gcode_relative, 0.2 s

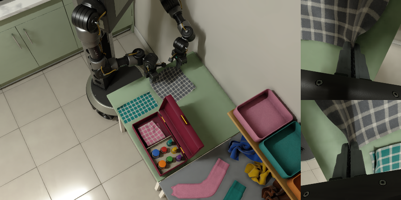R 365 -116 50, 11 -7 -99, 85 -51 13, 3. L 472 67 50, 10 -11 -99, -84 52 -14, 3. Base. Camera 714 -936 1753, -16 37 -91, 89 46 3

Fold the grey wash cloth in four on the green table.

T1 G91 G1 X-0.8 Y-1.2 Z2.4 A0.1 B-0.2 C0.2 S0.0
T2 G91 G1 X-0.8 Y-1.0 Z2.4 A-0.4 B0.0 C0.4 S5.2
